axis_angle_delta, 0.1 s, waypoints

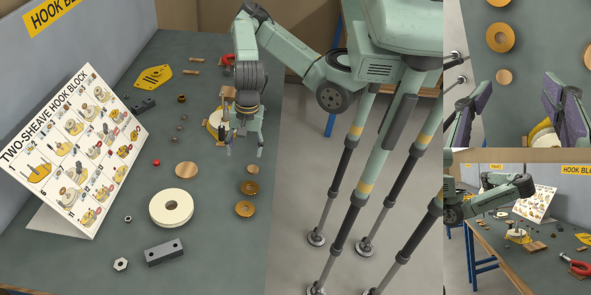R 486 202 938, 0 -1 -100, 100 -4 0, 70. Base. Camera 421 901 1603, 13 -72 -68, -98 -18 0

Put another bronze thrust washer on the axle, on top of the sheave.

position: -1.0 2.7 -0.7; rotation: 0.19 0.02 -0.98 2.3
base: 0.0 0.0 0.0
